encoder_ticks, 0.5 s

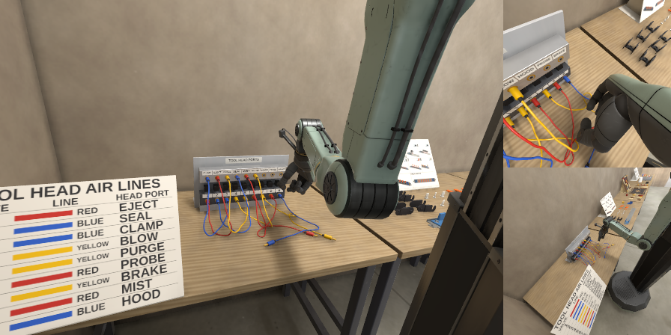R joints 61 -2 106 -2 -86 61, 321 -372 138, 42 26 -87, -37 -83 -43, 9, tips 22 36 129, 24 76 130, 8 52 90, -13 48 79. Torso joints 831. Base. Camera 103 386 491, 41 -85 -32, -89 -45 6
2747,2027,3254,2024,1068,2739,9,22,36,129,24,76,130,8,52,90,-13,48,79,831,0,0,2048

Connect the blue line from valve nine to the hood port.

2812,1874,3344,2160,1234,2295,9,23,37,128,24,76,130,8,52,90,-13,48,79,831,0,0,2048
